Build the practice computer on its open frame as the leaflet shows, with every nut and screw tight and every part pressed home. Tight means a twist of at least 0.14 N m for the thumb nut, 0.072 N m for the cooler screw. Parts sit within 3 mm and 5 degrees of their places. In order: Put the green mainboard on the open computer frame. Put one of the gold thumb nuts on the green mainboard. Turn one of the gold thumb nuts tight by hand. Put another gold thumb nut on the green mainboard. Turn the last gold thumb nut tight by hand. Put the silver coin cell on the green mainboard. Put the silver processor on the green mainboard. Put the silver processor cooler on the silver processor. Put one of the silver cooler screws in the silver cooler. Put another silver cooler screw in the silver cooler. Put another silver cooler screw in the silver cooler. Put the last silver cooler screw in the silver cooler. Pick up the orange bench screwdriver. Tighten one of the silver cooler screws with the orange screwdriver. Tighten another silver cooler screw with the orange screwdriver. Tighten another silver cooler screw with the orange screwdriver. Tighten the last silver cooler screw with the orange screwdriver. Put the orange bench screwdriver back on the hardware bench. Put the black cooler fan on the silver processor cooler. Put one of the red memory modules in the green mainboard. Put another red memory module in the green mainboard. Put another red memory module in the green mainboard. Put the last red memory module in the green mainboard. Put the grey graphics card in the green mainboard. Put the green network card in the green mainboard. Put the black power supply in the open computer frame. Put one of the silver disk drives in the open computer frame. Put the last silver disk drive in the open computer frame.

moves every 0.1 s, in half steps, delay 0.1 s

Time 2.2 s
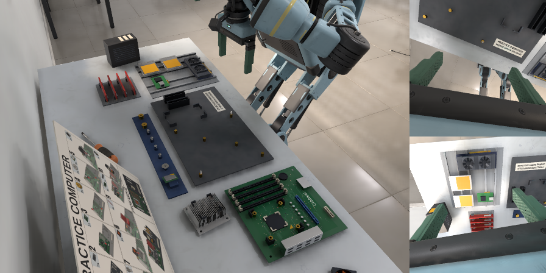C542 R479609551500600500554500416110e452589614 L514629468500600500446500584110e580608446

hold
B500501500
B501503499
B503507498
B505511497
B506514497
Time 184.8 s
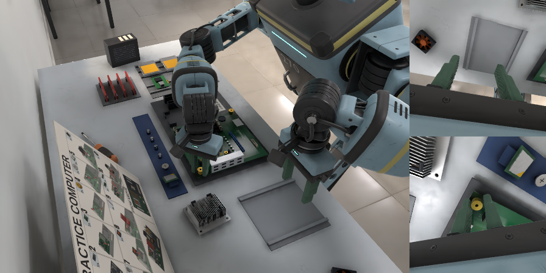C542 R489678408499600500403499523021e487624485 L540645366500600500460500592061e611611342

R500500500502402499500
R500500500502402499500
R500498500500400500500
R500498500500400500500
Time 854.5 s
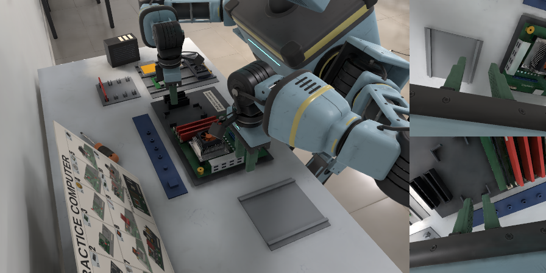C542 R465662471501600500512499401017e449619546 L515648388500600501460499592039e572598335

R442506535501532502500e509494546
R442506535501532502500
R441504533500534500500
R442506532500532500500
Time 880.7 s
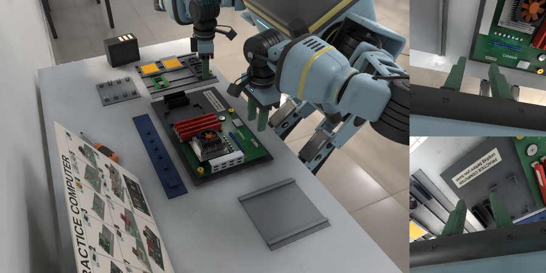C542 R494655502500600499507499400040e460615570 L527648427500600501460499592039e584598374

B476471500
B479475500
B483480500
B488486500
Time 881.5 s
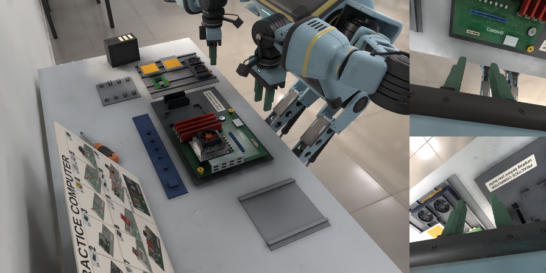C542 R499655519500600499507499400040e465615586 L532648443500600501460499592039e589598390

hold
hold
R499500503500502500504
R496502505500506500503
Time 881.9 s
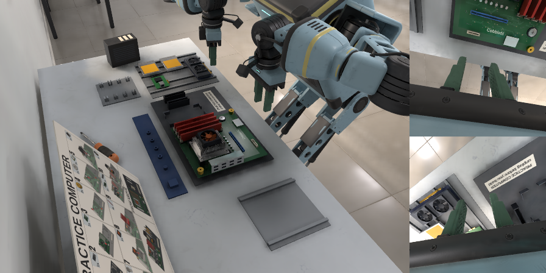C542 R499655519500600499506499400043e465615586 L532648443500600501460499592039e589598390

R495504510500510500500
R493504516500514500503
R494504520500518500500
R491506524500520500505
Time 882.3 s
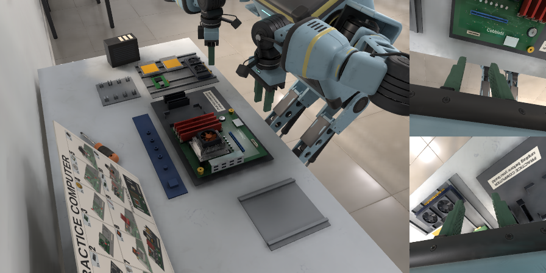C542 R498656522500600499496499400046e465615590 L532648443500600501460499592039e589598390

R489506528500524500500
R485508530500528500504
R485508533500530500500
R486508534500530500504
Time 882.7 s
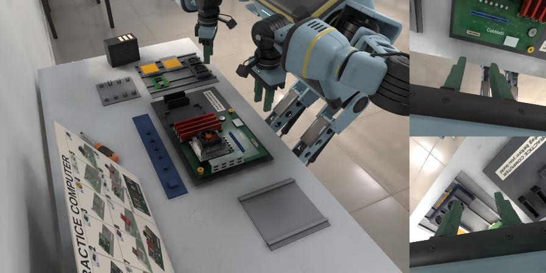C542 R495658529499600499476499403055e465616599 L532648443500600501460499592039e589598390

R486508532500530500500
R486508532500528500505
R486506532500528500500
R486508532500530500504
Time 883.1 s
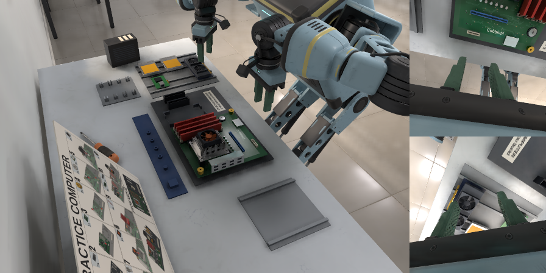C542 R492659536499600499455499411064e467617608 L532648443500600501460499592039e589598390

R488508531502530499500
R487508533502528499504
R486508534500528500500e514496543
R486508534500528500504
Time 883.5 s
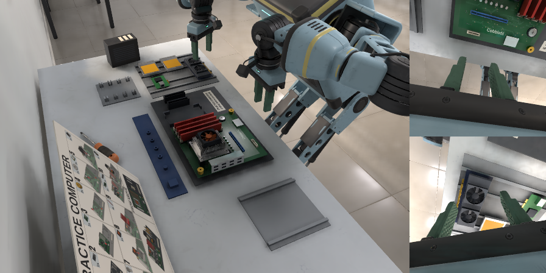C542 R489661543500600500436500423072e470618617 L532648443500600501460499592039e589598390

R486508532500528500500
R488510531500530500504
R488512531500530500500
R487516529500528500503
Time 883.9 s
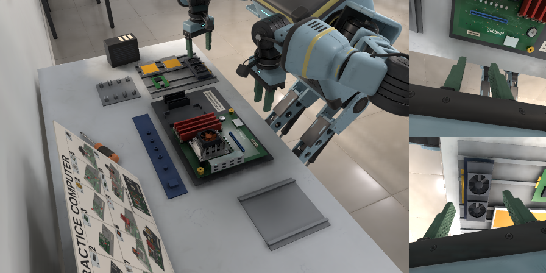C542 R486663550500600500420499439080e474619625 L532648443500600501460499592039e589598390

R487524524500526500500
R487530522501522502500
R491530517501518502500
R496526512500516500500
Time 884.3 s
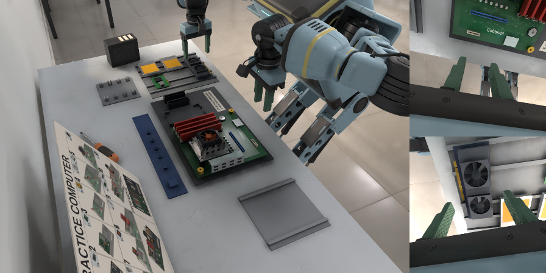C542 R484669555499600500411499454083e477621631 L532648443500600501460499592039e589598390

R498518508500512500500
R499510505500506500505
R499506503500502500500
hold
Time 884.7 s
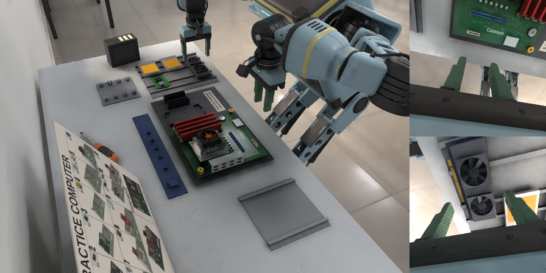C542 R484672556499600500409499459088e478622633 L532648443500600501460499592039e589598390

R499500498500500500497
hold
hold
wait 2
R498504501
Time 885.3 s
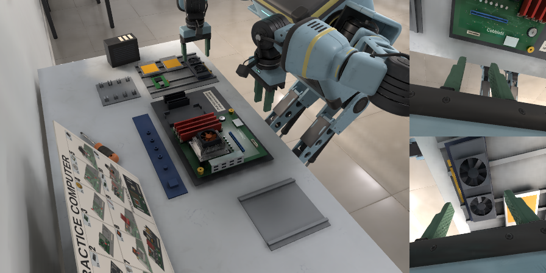C542 R484672556499600500409499459085e478622633 L532648443500600501460499592039e589598390

R498508501500500500491
R499516503
R498520504500502500488
R498522504
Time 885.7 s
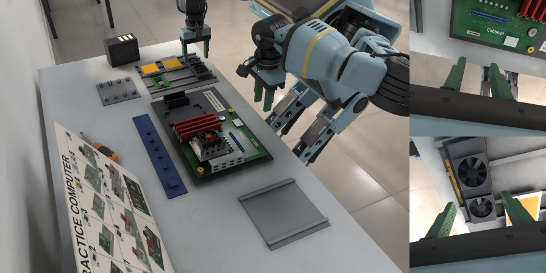C542 R483675556499600500408499460069e479624633 L532648443500600501460499592039e589598390

R498522504499500498497
R499516503
R498510501e501496502
hold
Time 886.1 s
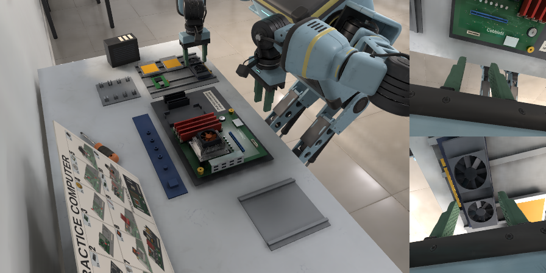C542 R483679557500600500408500460066e480625634 L532648443500600501460499592039e589598390

hold
R501500502
hold
hold
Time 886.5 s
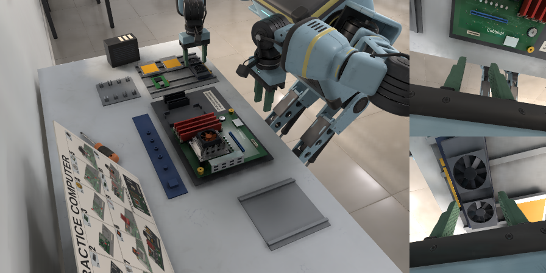C542 R483679557500600500408500460066e480624634 L532648443500600501460499592039e589598390

R500502500
hold
R500504500
R502506499500502500503
R500508500
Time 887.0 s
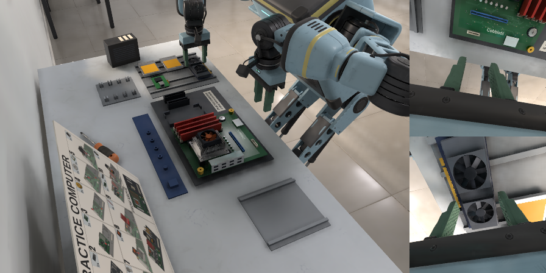C542 R483679557500600500408500460067e480625634 L532648443500600501460499592039e589598390

R499508498500500500496
R497508499
R500506500
R500504500
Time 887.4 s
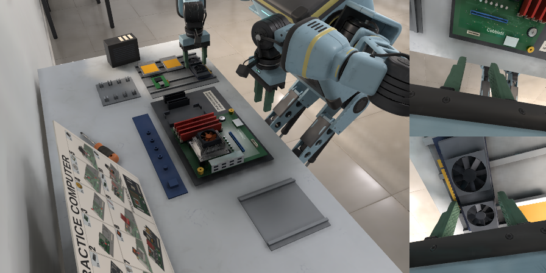C542 R483681557500600500408500460065e480625634 L532648443500600501460499592039e589598390

hold
R500502500
hold
hold
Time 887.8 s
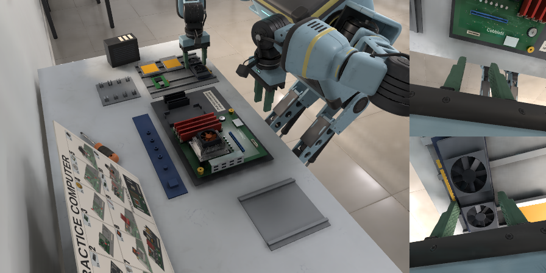C542 R483682557500600500408500460065e480626634 L532648443500600501460499592039e589598390

hold
R500500500500500500493
hold
hold
hold
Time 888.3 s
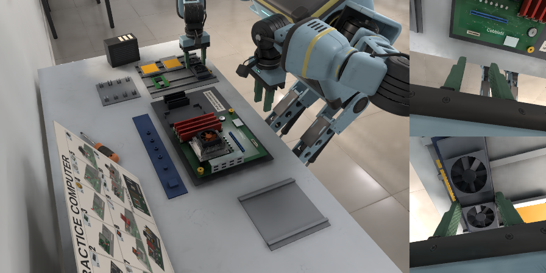C542 R483682557500600500408500460058e480626634 L532648443500600501460499592039e589598390

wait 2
R500502500500500500482
hold
R500500500
hold
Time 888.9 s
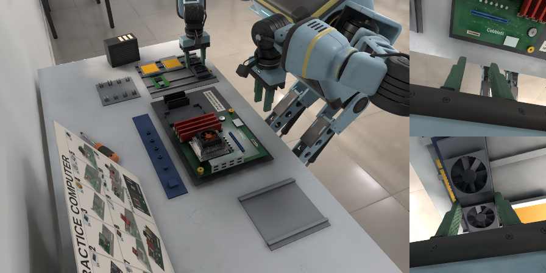C542 R483682557500600500408500460054e480626634 L532648443500600501460499592039e589598390

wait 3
R500498500
R500496500
R500492500
R500490500
R500490500
R500490500
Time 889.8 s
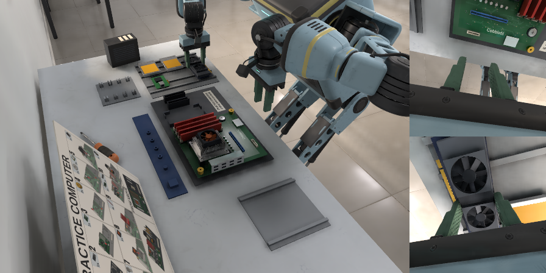C542 R483681557500600500408500460054e480625634 L532648443500600501460499592039e589598390

R500488500
R500488500
R500490500
R502490499
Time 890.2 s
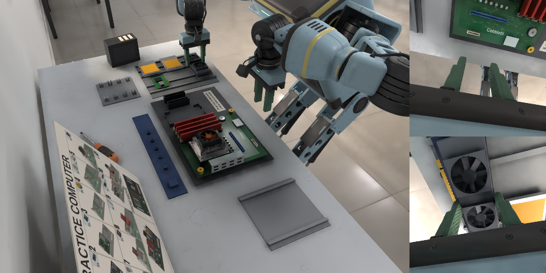C542 R483678557500600500408500460054e480624634 L532648443500600501460499592039e589598390

R502492499
R500494500
R500496500
hold
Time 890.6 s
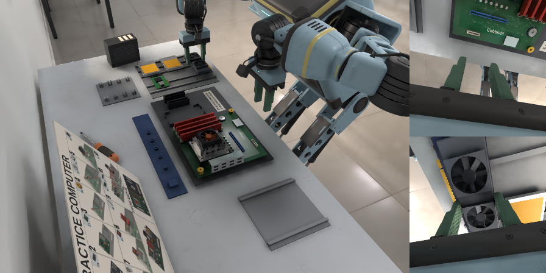C542 R483677557500600500408500460054e479624634 L532648443500600501460499592039e589598390

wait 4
R499496498
R501492497 L498500501
R501488495 L497500502503502501500
R502484492 L496500505505504501504
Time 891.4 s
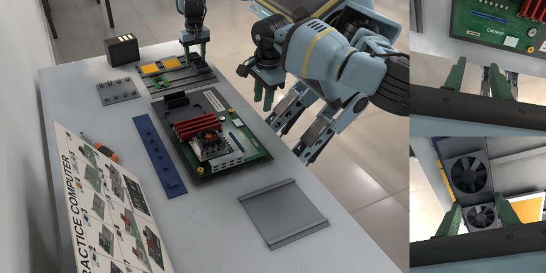C542 R483676557500600500408500460054e479623633 L532648443500600501460499592039e589598390

R501478490 L494500506505504501500
R502476487 L492500507507502500500
R501474483500498500500 L491500508508504502497
R501474478498496501500 L488500507509506504500
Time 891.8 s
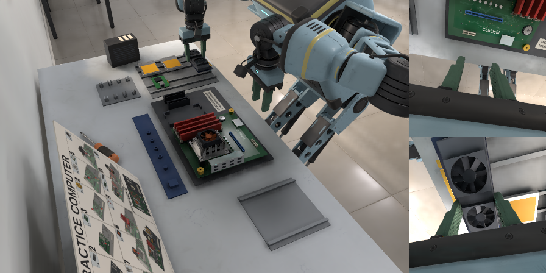C542 R483671554500600500408500460054e477622630 L531648445500600506462494592043e589599390

R505478474495494503500 L487500510511506503500
R505484469493490504500 L486498511513506502500
R503490466491488505500 L484498512513506502500
R502494464490486506500 L484498512513506502500
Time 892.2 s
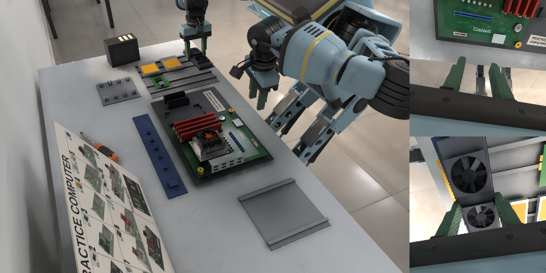C542 R484667548498600496411496455054e474621625 L528648447498599515467485593040e588600390

R504496465490484506500 L485498514514506503500
R504498465491484508500e491496482 L485498514512506504500
R504498465490484506500 L484498512512506504500
R504496465488484507500 L486498511513508502500
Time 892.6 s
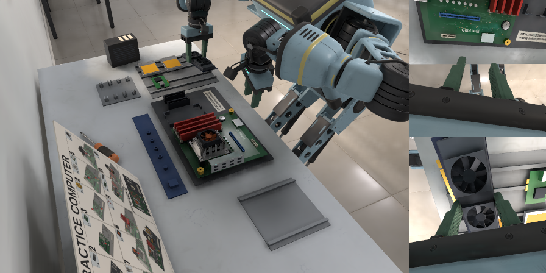C542 R484666540493599488417488445054e472621621 L524647450497597524472476593040e587601390

R504498465488484507500 L487498513513508502500
R504496465490484506500 L485498514512506504500
R504494465490484506500 L487498513514506503500
R506494464490484506500 L487498510513506502500
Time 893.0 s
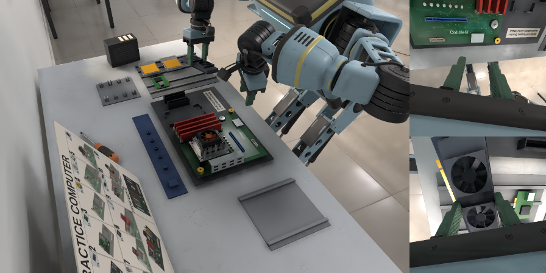C542 R485666532490597479425479437054e470622617 L521647453497594534477466591040e586603390

R506496464490484506500 L486500511511506503500
R506496464488484507500 L487498513512508504504
R504496465488484507500 L486498511514508503500
R504496465490484506500 L486498511513506502500
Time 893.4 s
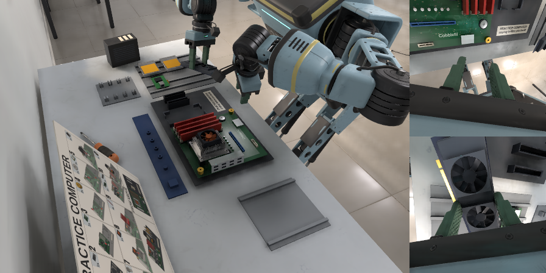C542 R486665524488595470435470430054e469624613 L518646455497590543483457589044e584604390

R503496463491486508500 L486498511513506502497
R503494463490484506500 L486498511514506503500
R504494465490484506500e495500484 L486498511512506504500
R506496464488484507500 L487496513513506502500e491502501
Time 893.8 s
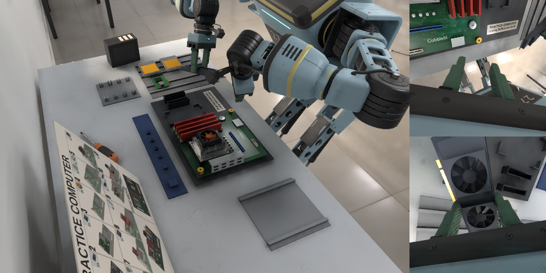C542 R487664516487592462446461425054e468625608 L515646458498586552488448585041e582606390

R506496464488484507500 L488496512513506502500
R506496464490484506500 L486498511512506504500
R507498465490484506500 L487498513514508503500
R505496466490484506500 L487496513513508502504
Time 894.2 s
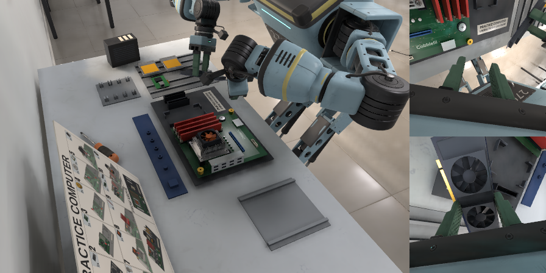C542 R488664508488587453457453423054e467626604 L512645460499580560493440580041e580608391

R504496465490484506500 L487496513511506503500
R504494465488486507500 L487498513511506503500
R507494465490486506500 L487500513511506503497
R507494465490484506500 L486502515510504501500
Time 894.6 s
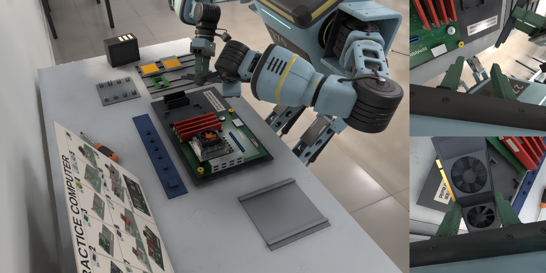C542 R489663500489583445469444423054e467628601 L509645463501575567499433575045e576610391

R505496466490484506500 L484506517508504502500
R505498466488484507500 L484510519505504501500
R507496465488484507500 L483514522504502500500
R507494465490484506500 L484514524503500501500e476500507
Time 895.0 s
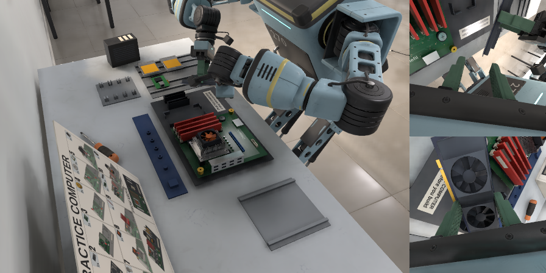C542 R490663492492578438482437424054e467631597 L506646467503571571501429571042e572612393

R506494468492486507500e497500483 L483514522
R506494471492488507500 L485512521
R503494475491490505500 L485512518
R504500479492490502500 L489514513
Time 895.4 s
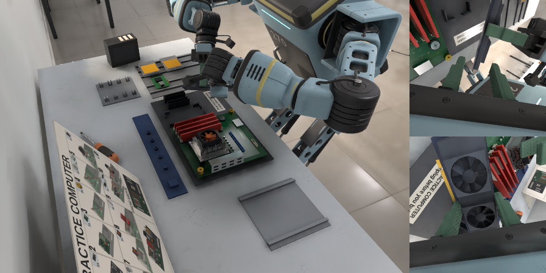C542 R491662485495573432493432427054e467631594 L502649472503570571501429570042e567612394

R504498484495492503500 L490508511
R504498488497494502500 L493508511
R502498492497496502500 L495506508
R500500496 L496504505
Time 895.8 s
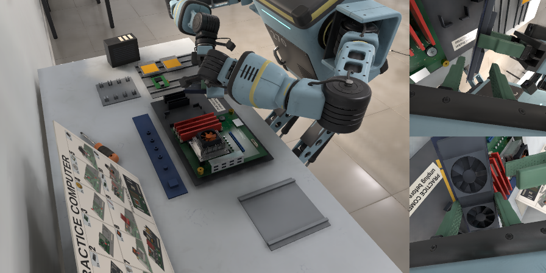C542 R492661482497571429498429429054e467632592 L500651475503570571501429570042e565612395

hold
hold
R500498500
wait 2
L501500502
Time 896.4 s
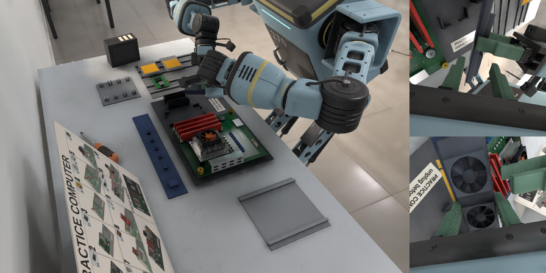C542 R492661481497570429499429430054e467632592 L500652475503570571501429570042e564613395

L502502503500500500497
L503506505499500503507
L503510505499500503497
L504512507
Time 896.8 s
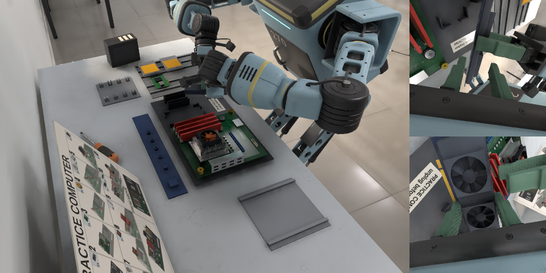C542 R492661481497570429499429430054e467632592 L500653476502570571502429570037e565613395

L503512510499500503497
L502512511
L502512511
L500512512
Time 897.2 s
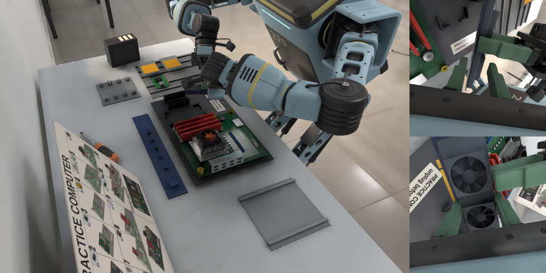C542 R492661481497570429499429430054e467632592 L501656478501571571503429571034e564614395

L500512512
L500512512
L502510511500500500503
L500506507
